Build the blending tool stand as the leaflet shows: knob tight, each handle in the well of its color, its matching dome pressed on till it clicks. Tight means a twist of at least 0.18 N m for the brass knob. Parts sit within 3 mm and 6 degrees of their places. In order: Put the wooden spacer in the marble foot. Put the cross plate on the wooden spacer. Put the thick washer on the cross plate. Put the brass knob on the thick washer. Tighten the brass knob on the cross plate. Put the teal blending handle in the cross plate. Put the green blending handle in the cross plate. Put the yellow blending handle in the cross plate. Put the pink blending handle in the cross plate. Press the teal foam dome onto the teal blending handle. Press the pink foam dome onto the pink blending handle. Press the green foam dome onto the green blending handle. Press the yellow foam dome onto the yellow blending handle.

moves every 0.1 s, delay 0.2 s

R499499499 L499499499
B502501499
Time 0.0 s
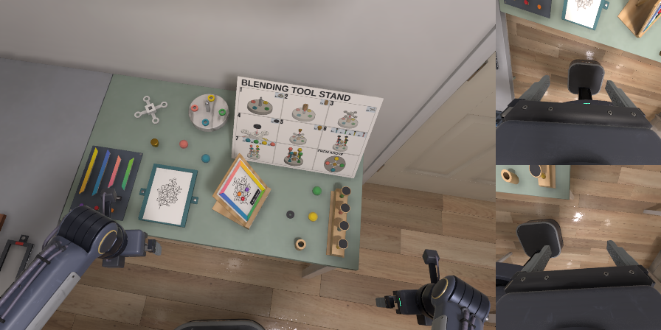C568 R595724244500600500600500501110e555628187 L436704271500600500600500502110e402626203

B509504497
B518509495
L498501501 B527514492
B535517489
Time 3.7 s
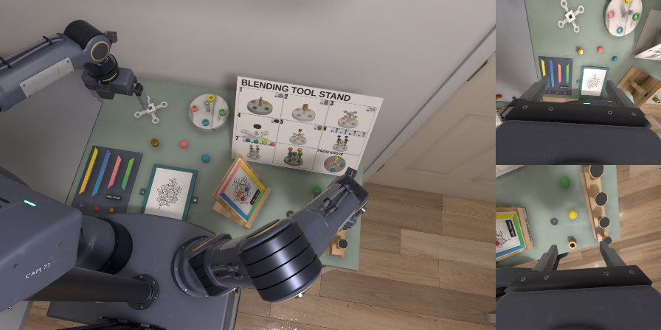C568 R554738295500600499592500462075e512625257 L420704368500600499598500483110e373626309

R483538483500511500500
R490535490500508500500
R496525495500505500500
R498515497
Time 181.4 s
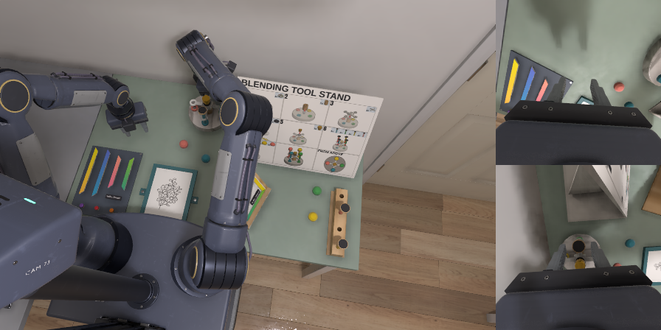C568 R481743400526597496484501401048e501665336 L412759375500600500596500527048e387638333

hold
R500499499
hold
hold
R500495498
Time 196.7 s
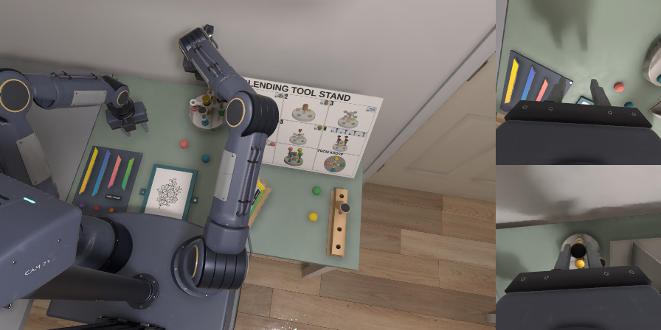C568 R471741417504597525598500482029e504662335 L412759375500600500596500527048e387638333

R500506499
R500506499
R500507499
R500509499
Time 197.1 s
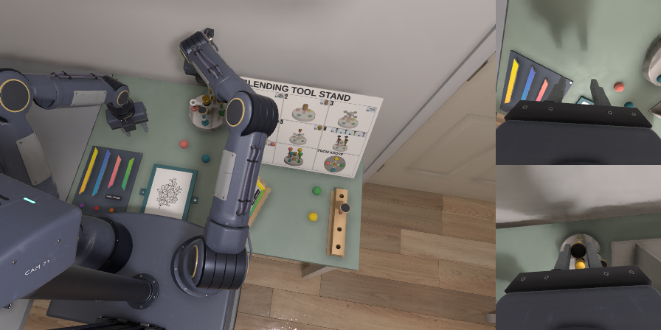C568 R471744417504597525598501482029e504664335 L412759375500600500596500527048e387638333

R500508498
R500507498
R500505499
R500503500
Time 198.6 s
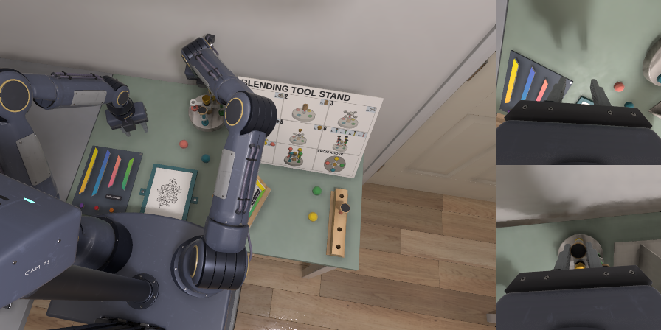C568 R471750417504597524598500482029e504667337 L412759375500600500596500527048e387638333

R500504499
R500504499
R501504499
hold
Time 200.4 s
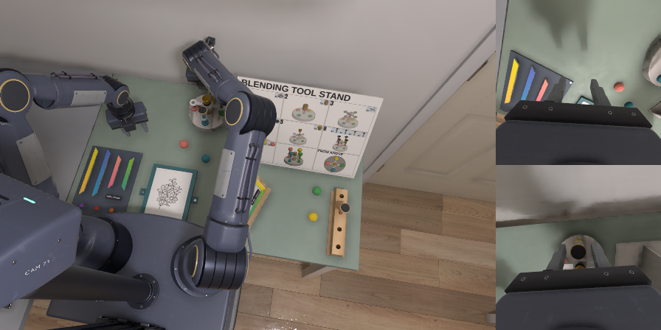C568 R471753417504597525598500482048e503668338 L412759375500600500596500527048e387638333

R500484499
R500484499e503498498
R500485499
R500489499
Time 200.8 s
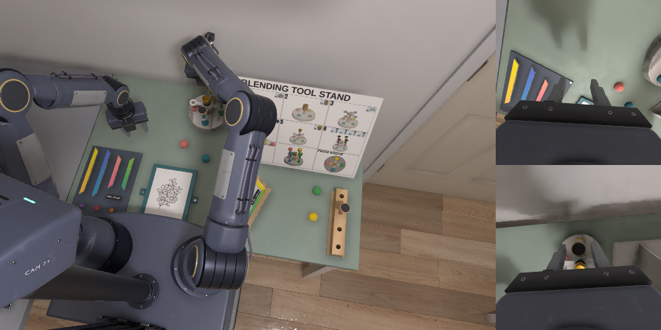C568 R471747417504597525598500483048e503666337 L412759375500600500596500527048e387638333

R499492499
R499495499
hold
hold
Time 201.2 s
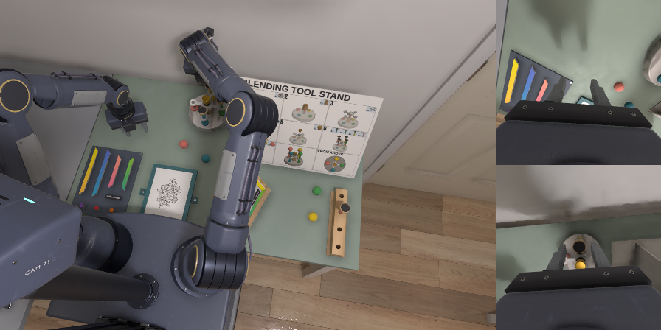C568 R471743417504597525598500482048e504664336 L412759375500600500596500527048e387638333

hold
R500495499
R501488499
R501477499
R501469497
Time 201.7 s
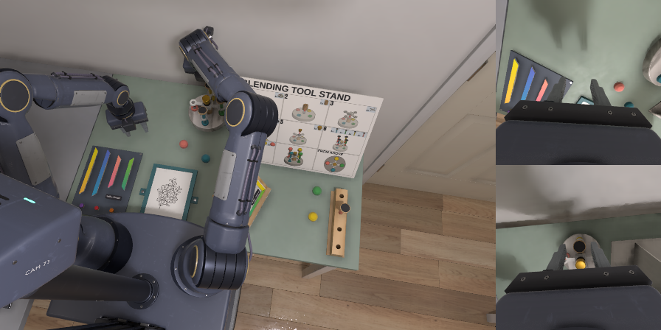C568 R471741417504597525598500482048e504664335 L412759375500600500596500527048e387638333

R503463491
R506461482
R509468469
R512478458
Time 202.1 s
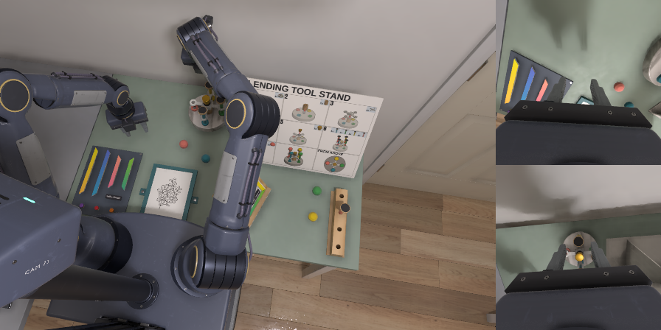C568 R472729415504597525598500482048e504659332 L412759375500600500596500527048e387638333

R514487452500501499500e523473465
R516492451
R521495452
R527497455
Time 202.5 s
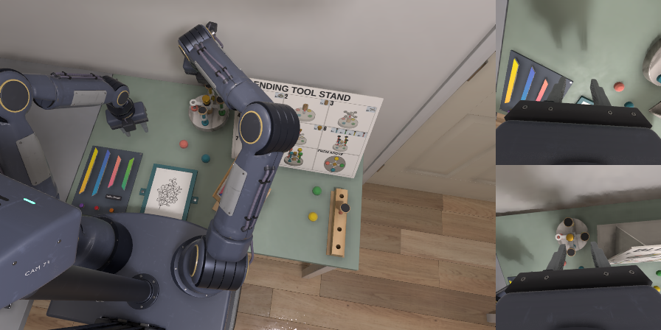C568 R478720395505597526598500482048e514644315 L412759375500600500596500527048e387638333

R532498457
R534500459
R536501461
R538501463
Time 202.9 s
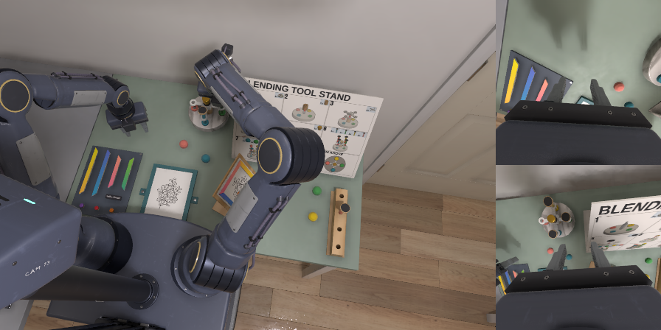C568 R488719379505597525598500482048e520637301 L412759375500600500596500527048e387638333

R540501464
R542502464
R542503465
R542505466
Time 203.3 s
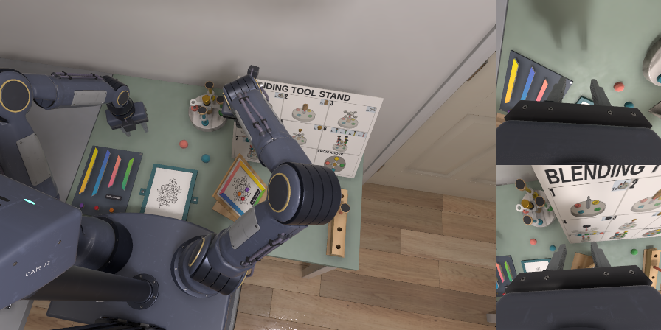C568 R507720361505597525598500482048e523630278 L412759375500600500596500527048e387638333

R541505468
R541506469
R541506469
R542505469
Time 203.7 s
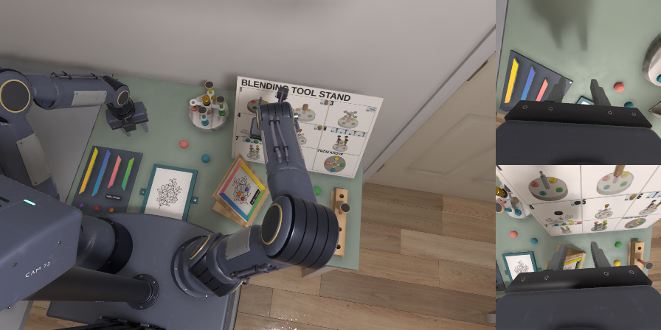C568 R522722349505597525598500482048e520628267 L412759375500600500596500527048e387638333

R541505470
R541506470
R543507469
R544508470
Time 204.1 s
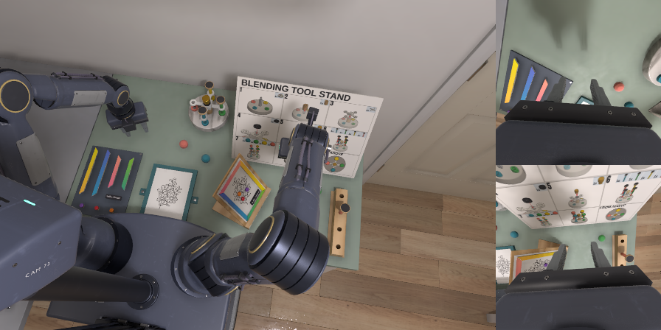C568 R542725335505597525598500482048e514626259 L412759375500600500596500527048e387638333

R544508469
R542507470
R541508470500499499500
R540510471
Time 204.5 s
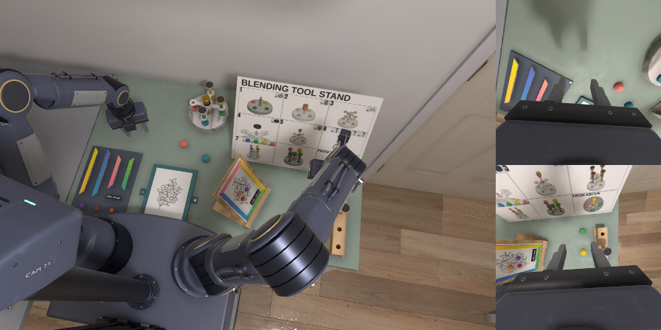C568 R558728324505597525598500482048e515626259 L412759375500600500596500527048e387638333

R532514476
R523518482
R514523488
R508525494
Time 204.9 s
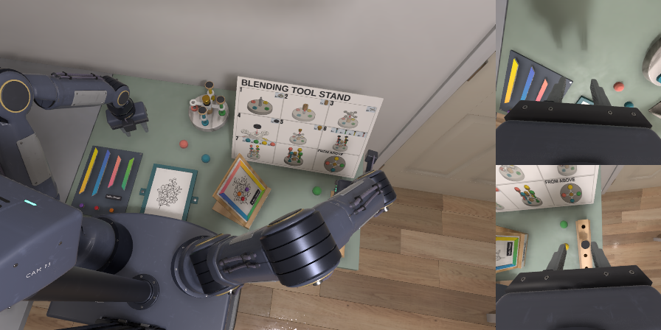C568 R573734313505597525598500482048e520628262 L412759375500600500596500527048e387638333

R503525497e518510504
R500521498
R499515499
R498508500
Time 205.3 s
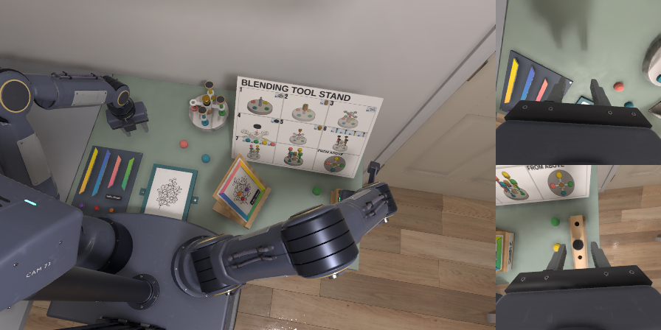C568 R577744311505597525598500482048e527632264 L412759375500600500596500527048e387638333

R499503499
R499500499
hold
hold
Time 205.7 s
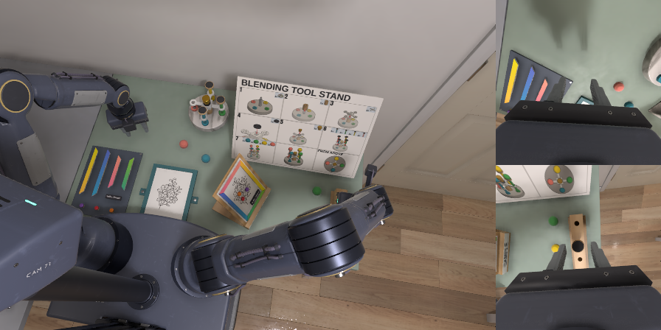C568 R577748311505597525598499482048e530634265 L412759375500600500596500527048e387638333

hold
hold
R498499500
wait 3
R499502499
R498505498500500500497
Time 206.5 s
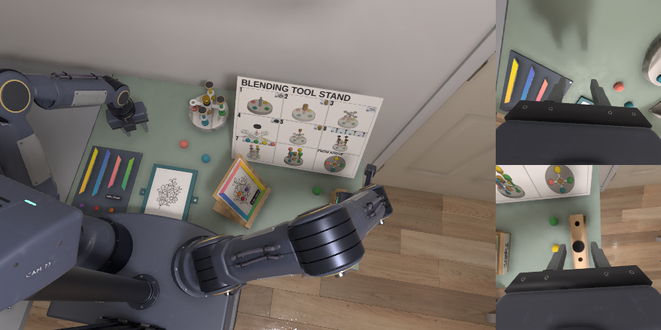C568 R576748311505597525598499482048e530633265 L412759375500600500596500527048e387638333

R498510498
R498513499
R497515499
R497516499500501500496
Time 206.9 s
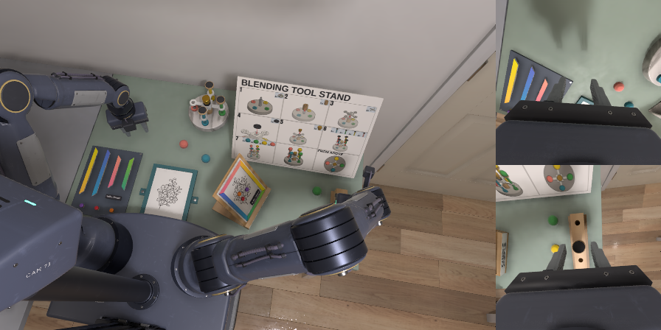C568 R576751311505597525598500482048e532634266 L412759375500600500596500527048e387638333

R498512499
R499507499
R499502499
R499500499
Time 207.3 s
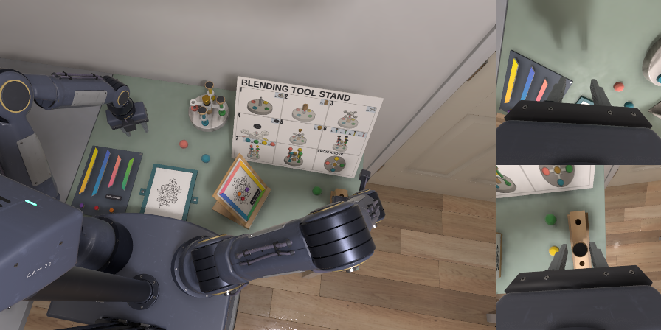C568 R575757310505597525598500482043e536638267 L412759375500600500596500527048e387638333

hold
R499499499500500500495
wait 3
R499499499500500500495
hold
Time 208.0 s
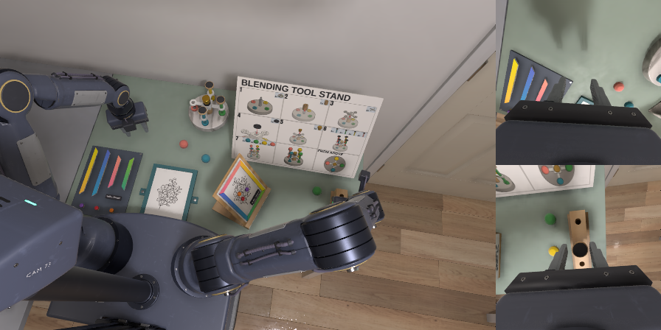C568 R575758310505597525598500482038e536638267 L412759375500600500596500527048e387638333

R500499499500500500495
hold
R499499500500500500495
hold
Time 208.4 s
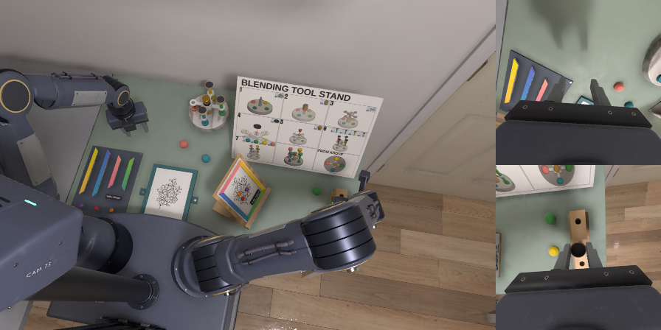C568 R575758310505597525598500482029e536638267 L412759375500600500596500527048e387638333

R499499499501500500495
hold
hold
hold
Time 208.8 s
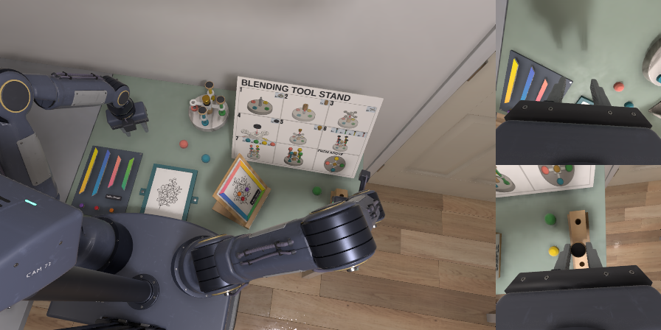C568 R575758310505597525598500482029e537638267 L412759375500600500596500527048e387638333

R499496500
R499492500
R500486499
R500481499
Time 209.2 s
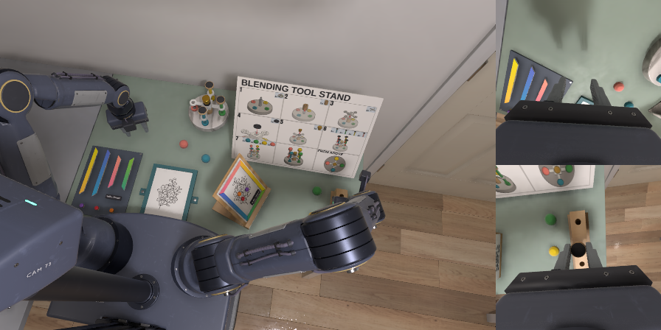C568 R575756311505597525598500482029e536637267 L412759375500600500596500527048e387638333

R500475499
R499469499
R499461498
R498455499
